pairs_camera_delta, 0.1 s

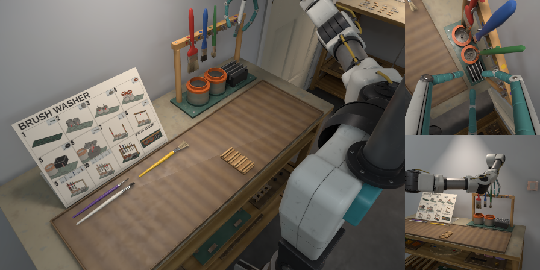R 131 -409 1159, -13 56 82, 18 -80 58, 52, tips 0 -32 200, 28 16 200, -28 16 200. Base. Camera 851, 2 -70 -72

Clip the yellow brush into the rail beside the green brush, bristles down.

position x=+1 y=+33 z=-4 rotation rx=+4.6 ry=-8.3 rz=-2.0 grip=-7 thumb thumb_x=+0 thumb_y=+4 thumb_z=+0 index index_x=-3 index_y=-2 index_z=+0 middle middle_x=+4 middle_y=-3 middle_z=+0 | base forward=+0 left=+0 turn_left=+0.0
